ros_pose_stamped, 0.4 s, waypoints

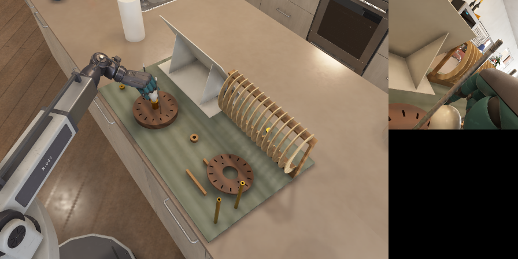R 679 280 1053, 30 -28 -91, 67 -61 41, 10, tips -5 25 122, 34 65 123, 6 36 83, -9 31 76, -18 32 67. Base. Camera 335 -505 1918, 35 49 -80, 82 -58 0
pose: {position: {x: 0.6793, y: 0.2799, z: 1.0534}, orientation: {x: 0.895, y: 0.395, z: 0.081, w: 0.194}}
gripper: {position: 0.0098}
thumb: {thumb_x: -0.0046, thumb_y: 0.0255, thumb_z: 0.1224}
index: {index_x: 0.0344, index_y: 0.0650, index_z: 0.1227}
middle: {middle_x: 0.0058, middle_y: 0.0356, middle_z: 0.0835}
ring: {ring_x: -0.0086, ring_y: 0.0312, ring_z: 0.0764}
little: {little_x: -0.0179, little_y: 0.0325, little_z: 0.0667}
base: {forward: 0.0000, left: 0.0000, turn_left: 0.000}

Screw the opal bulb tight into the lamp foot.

pose: {position: {x: 0.6791, y: 0.2799, z: 1.0534}, orientation: {x: 0.895, y: 0.395, z: 0.081, w: 0.194}}
gripper: {position: 0.0000}
thumb: {thumb_x: 0.0053, thumb_y: 0.0307, thumb_z: 0.1222}
index: {index_x: 0.0264, index_y: 0.0567, index_z: 0.1217}
middle: {middle_x: 0.0063, middle_y: 0.0356, middle_z: 0.0831}
ring: {ring_x: -0.0086, ring_y: 0.0313, ring_z: 0.0760}
little: {little_x: -0.0178, little_y: 0.0321, little_z: 0.0664}
base: {forward: -0.0002, left: 0.0000, turn_left: 0.000}
